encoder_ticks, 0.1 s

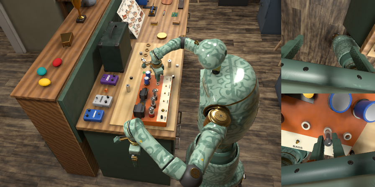R joints 79 53 -63 121 130 -131 -98, 439 -241 924, 0 -1 -100, 48 -88 1, 19. L joints 112 74 -81 108 151 -137 87, 440 400 1043, 0 0 -100, 0 -100 0, 110. Torso joints 256. Base. Camera 245 950 2079, 18 -66 -73, -98 -18 -8
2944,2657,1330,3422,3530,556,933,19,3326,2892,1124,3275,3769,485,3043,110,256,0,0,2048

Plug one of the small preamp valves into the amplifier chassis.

2935,2653,1331,3420,3519,560,930,9,3326,2892,1124,3275,3769,485,3043,110,256,0,0,2048
